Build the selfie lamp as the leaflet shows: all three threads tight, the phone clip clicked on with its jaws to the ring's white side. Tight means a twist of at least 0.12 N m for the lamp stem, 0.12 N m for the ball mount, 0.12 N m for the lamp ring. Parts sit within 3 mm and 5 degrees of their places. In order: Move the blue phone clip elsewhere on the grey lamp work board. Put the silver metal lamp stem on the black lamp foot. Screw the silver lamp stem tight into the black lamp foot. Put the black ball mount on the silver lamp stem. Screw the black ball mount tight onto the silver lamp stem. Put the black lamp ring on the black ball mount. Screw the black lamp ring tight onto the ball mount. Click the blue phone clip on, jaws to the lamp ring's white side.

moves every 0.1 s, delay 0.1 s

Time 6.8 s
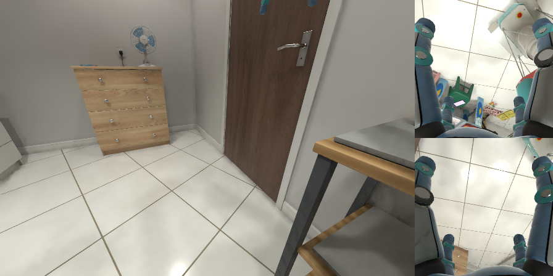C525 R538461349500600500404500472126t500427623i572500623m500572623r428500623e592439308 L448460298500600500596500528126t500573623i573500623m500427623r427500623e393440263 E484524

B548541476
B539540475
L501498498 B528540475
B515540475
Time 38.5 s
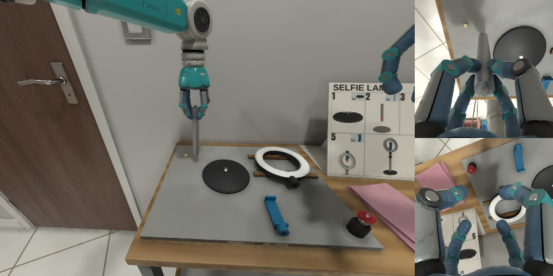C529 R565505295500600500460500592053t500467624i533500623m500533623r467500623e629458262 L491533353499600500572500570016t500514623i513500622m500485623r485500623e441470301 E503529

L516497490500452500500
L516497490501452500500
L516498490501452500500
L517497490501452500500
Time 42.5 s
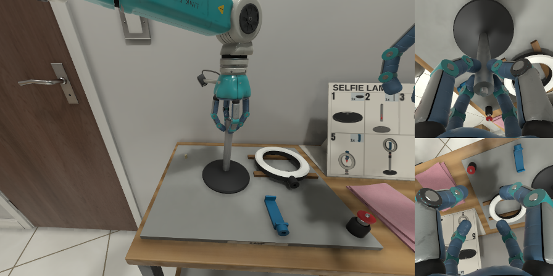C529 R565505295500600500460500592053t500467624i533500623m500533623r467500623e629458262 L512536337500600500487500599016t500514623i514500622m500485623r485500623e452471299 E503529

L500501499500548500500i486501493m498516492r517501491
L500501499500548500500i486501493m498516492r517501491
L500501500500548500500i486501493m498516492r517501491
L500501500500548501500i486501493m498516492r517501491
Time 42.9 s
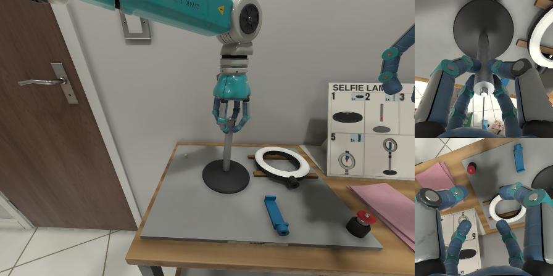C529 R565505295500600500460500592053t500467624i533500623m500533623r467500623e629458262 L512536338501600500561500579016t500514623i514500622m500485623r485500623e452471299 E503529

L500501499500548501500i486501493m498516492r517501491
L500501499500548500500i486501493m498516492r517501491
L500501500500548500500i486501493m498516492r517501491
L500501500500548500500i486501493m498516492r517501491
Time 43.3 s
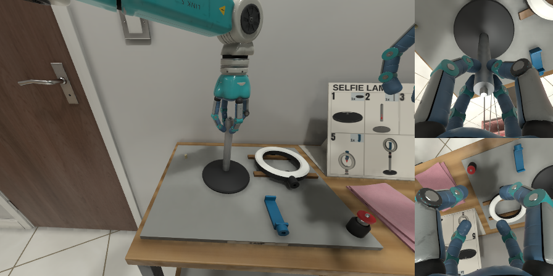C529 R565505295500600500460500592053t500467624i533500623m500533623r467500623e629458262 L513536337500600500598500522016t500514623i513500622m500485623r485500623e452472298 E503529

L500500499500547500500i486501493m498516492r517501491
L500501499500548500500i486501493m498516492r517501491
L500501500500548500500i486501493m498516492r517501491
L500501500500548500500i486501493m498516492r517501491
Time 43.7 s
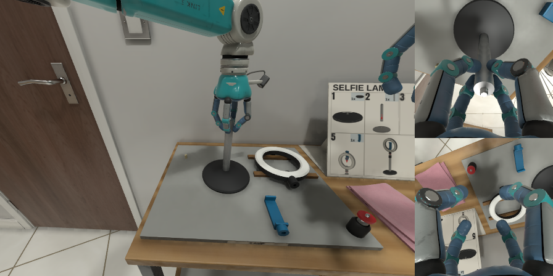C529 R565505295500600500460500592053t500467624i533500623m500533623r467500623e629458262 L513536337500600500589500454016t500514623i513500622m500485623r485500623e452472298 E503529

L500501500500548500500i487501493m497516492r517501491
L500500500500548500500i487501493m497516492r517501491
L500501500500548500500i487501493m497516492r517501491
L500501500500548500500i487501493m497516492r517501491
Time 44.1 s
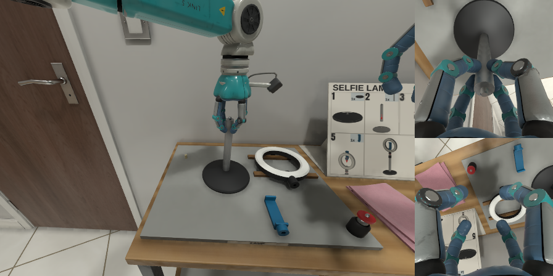C529 R565505295500600500460500592053t500467624i533500623m500533623r467500623e629458263 L513536337500600500538500408015t500514623i513500622m500485623r485500623e453472298 E503529

L500500500500547500500i487501493m497516492r517501491
L500501500500548500500i487501493m497516492r517501491
L500501500501548500500i487501493m497516492r517501491
L500501500501547500500t499489494i487501493m497516492r517501491
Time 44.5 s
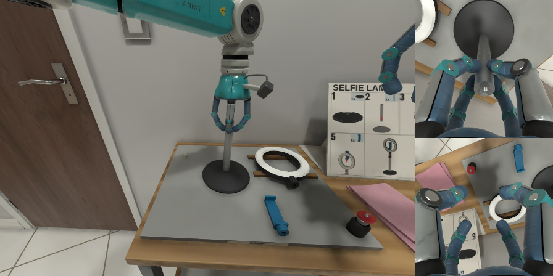C529 R565505295500600500460500592053t500467624i533500623m500533623r467500623e629458262 L513536337500600500478500402015t500514623i513500622m500485623r485500623e453472298 E503529

L500501500500538500500t499489494i487501493m497516492r517501491
L500500500500524500500t499489494i487501493m497516492r517501491
L500500500500512500500t499489494i487501493m497516492r517501491
L500501500500505500500t499489494i487501493m497516492r517501491
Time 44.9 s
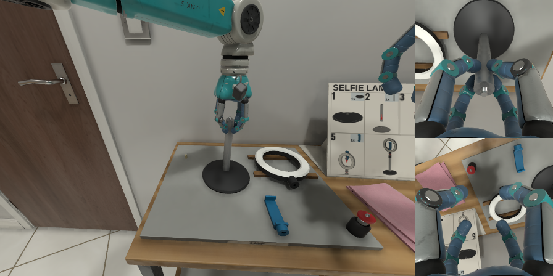C529 R565505295500600500460500592053t500467624i533500623m500533623r467500623e629458262 L513536337500600500426500433016t500514623i513500622m500485623r485500623e452472299 E503529

Lt499489494i487501493m497516492r517501490
Li487501493m497516492r517501490
L500499500t499489495i487501494m497515493r516501492
L500499500500499500500t500495498i494501498m499507497r508501497
L500500500500498500500t500501500i499500500m500501500r500500501
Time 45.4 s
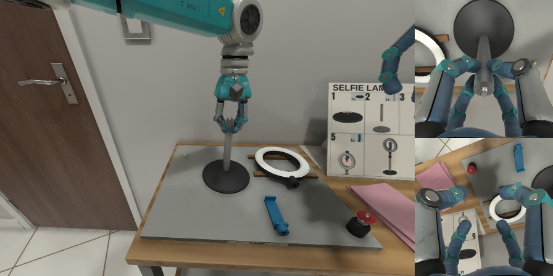C529 R565505295500600500460500592053t500467624i533500623m500533623r467500623e629458262 L513536337500600500423500436016t500514623i514500622m500485623r485500623e452472298 E503529

L500501500500483500500t500501500i501500500m500498500r498500500
L500501500500460500500t500502500i503500500m500497500r497500500
L500500499500444500500t500503499i504500499m500496499r496500499
L500498499500440500500t500506500i506500500m500495500r495500500
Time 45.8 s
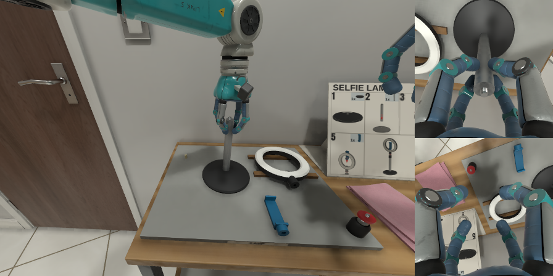C529 R565505295500600500460500592053t500467624i533500623m500533623r467500623e629458262 L513536337500600500444500417020t500516623i516500623m500483623r483500623e452473298 E503529

L500498499500440500500i505500500
L500498499501440500500
L500498499501440500500
L500497499500440500500m500499500r499500500
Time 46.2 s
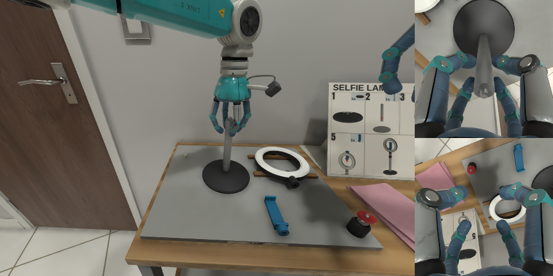C529 R565505295500600500460500592053t500467624i533500623m500533623r467500623e629458262 L513537337500600500529500404030t500522623i521500623m500479623r479500623e452472298 E503529

L500497499500439500500
L500498499500439500500
L500498499500440500500
L500497499500440500500
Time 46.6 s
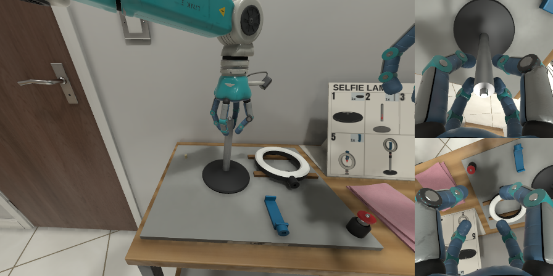C529 R565505295500600500460500592053t500467624i533500623m500533623r467500623e629458262 L513536337500600500593500463031t500522623i522500623m500478623r478500623e452472298 E503529

L500497499500439500500
L500497499500439500500
L500498499500439500500
L500498498501439500500
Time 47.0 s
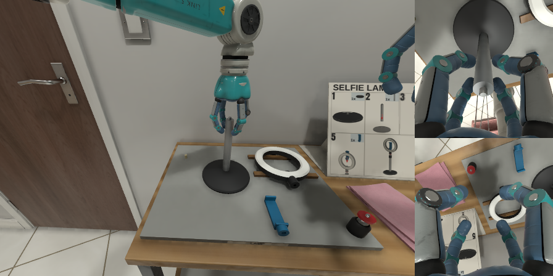C529 R565505295500600500460500592053t500467624i533500623m500533623r467500623e629458262 L513536337500600500587500549031t500522623i522500623m500478623r478500623e453471298 E503529

L500498498501440500500
L499498499500440500500
L499498500500439500500
L500498500500440500500
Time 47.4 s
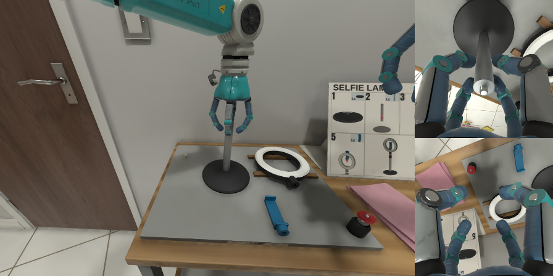C529 R565505295500600500460500592053t500467624i533500623m500533623r467500623e629458262 L513536337500600500516500599031t500522623i522500623m500478623r478500623e452470298 E503529

L501498500500439500500
L500498499500439500500
L500498499500440500500
L500498500500440500500
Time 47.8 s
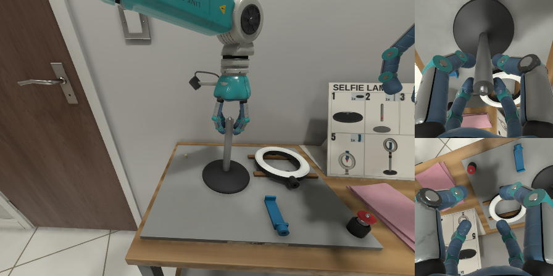C529 R565505295500600500460500592053t500467624i533500623m500533623r467500623e629458262 L513536337500600500433500574031t500522623i522500623m500478623r478500623e453469298 E503529

L500498499500440500500
L500498499500439500500
L500498499500455500500
L500498499500479500500
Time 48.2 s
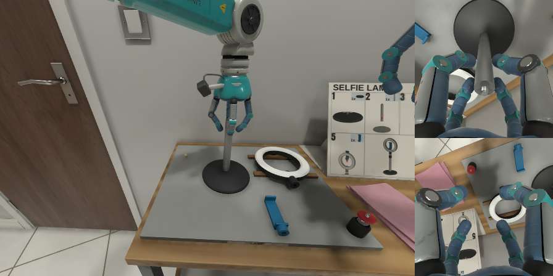C529 R565505295500600500460500592053t500467624i533500623m500533623r467500623e629458262 L513536337500600500400500494031t500522623i522500623m500478623r478500623e453469298 E503529

hold
hold
L500498499t500499500m500501500r501500500
L500498499500501500500t500495500i495500500m500505500r505500500
L500498499500502500500
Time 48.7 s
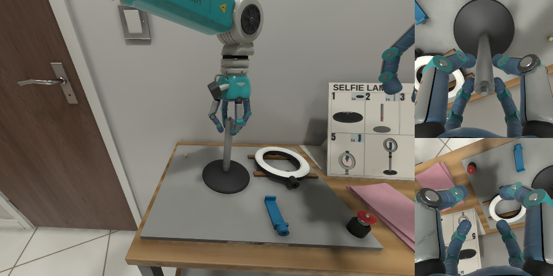C529 R565505295500600500460500592053t500467624i533500623m500533623r467500623e629458262 L513536337500600500403500476031t500522623i522500623m500478623r478500623e453468298 E503529

L500498499500505500500t500495500m500505500r505500500
L500499499500510500500t500495500i495500500m500505500r506500500
L500499499500521500500t500495500i495500500m500505500r505500500
L500498499500535500500t500500499i495500500m500505500r506500500
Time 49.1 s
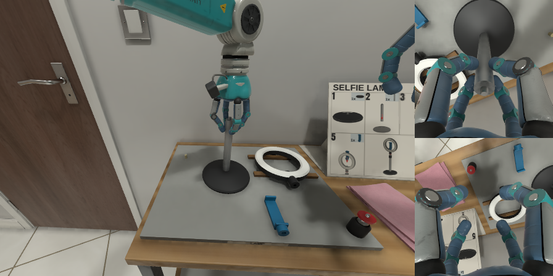C529 R565505295500600500460500592053t500467624i533500623m500533623r467500623e629458262 L513536337500600500401500484020t500516623i517500623m500483623r483500623e453468298 E503529

L500499499500544500500t500497499i498500499m500503499r504500499
L500501499500547500500t500492496i492500495m500509495r510500494
L500502499500547500500t500488495i486500492m500514492r515500491
L500502499500547500500t500487493i483500490m500517490r517500490
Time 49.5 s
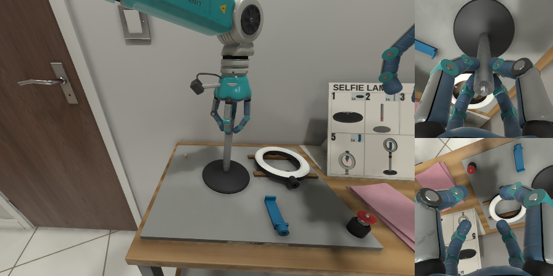C529 R565505295500600500460500592053t500467624i533500623m500533623r467500623e629458262 L513536337500600500409500542017t500516623i515500623m500485624r486500624e453469298 E503529

L500501499500547500500t500488494i484500491m500516491r516500491
L500501499500547500500
L500501499500547500500i484500492
L500502499500547500500
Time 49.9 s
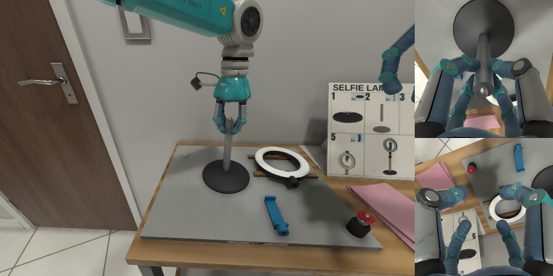C529 R565505295500600500460500592053t500467624i533500623m500533623r467500623e629458262 L513537337500600500457500590015t500515623i515500622m500486623r487500623e453470298 E503529

L500502499500547500500
L500502499500548500500
L500502499500547500500
L500502500500547500500
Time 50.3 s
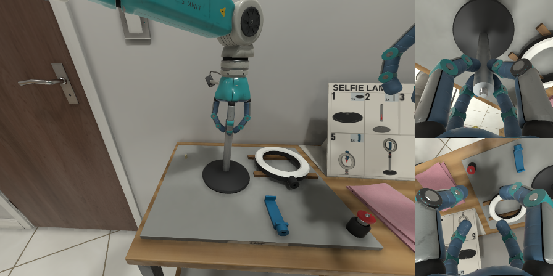C529 R565505295500600500460500592053t500467624i533500623m500533623r467500623e629458263 L513537337500600500525500597015t500514623i515500622m500486623r487500623e453471298 E503529

L500502500500547500500
L500502500500547500500
L500502500500548500500
L500502500500547500500
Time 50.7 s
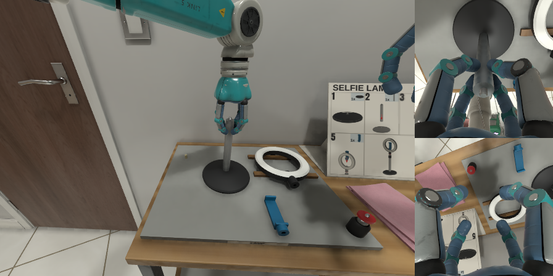C529 R565505295500600500460500592053t500467624i533500623m500533623r467500623e629458263 L513537337500600500581500558015t500514623i515500622m500486623r487500623e453471299 E503529

L500502500500547500500
L501502500500547500500
L501502500500547500500
L501502499500547500500
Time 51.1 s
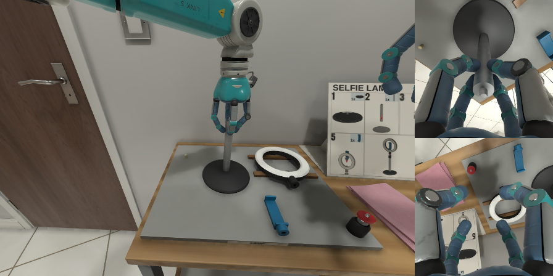C529 R565505295500600500460500592053t500467624i533500623m500533623r467500623e629458263 L513537337500600500600500493015t500514623i514500622m500486623r486500623e452472299 E503529

L501502499500547500500
L501502500500547500500
L501501499500547500500
L501502499500548500500
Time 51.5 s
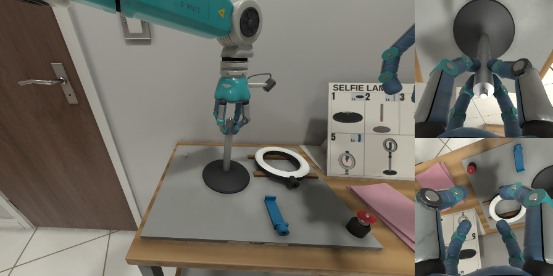C529 R565505295500600500460500592053t500467624i533500623m500533623r467500623e629458262 L513537337500600500572500431015t500514623i514500622m500486623r486500623e452472299 E503529

L501502499500548500500
L501502499500547500500
L501502499500547501500
L501501499500547501500
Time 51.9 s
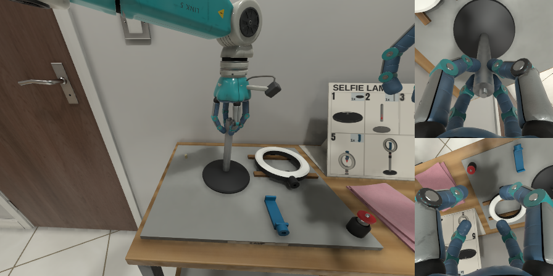C529 R565505295500600500460500592053t500467624i533500623m500533623r467500623e629458262 L513537337500600500510500401015t500514623i514500622m500486623r486500623e452472299 E503529

L501502499500547500500
L501502499500546500500
L501502499500542500500
L501502499500531500500
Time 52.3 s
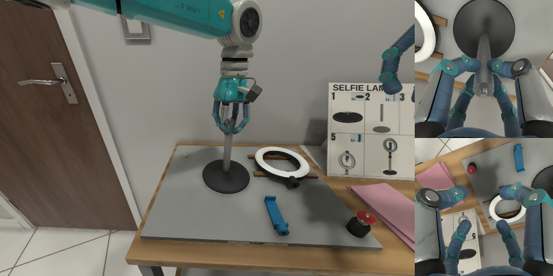C529 R565505295500600500460500592053t500467624i533500623m500533623r467500623e629458262 L513537337500600500445500417015t500514623i514500622m500486623r486500623e452473298 E503529

L501502499500516500500
hold
hold
L500500499500499500500t500491496i487500494m501513494r513500494
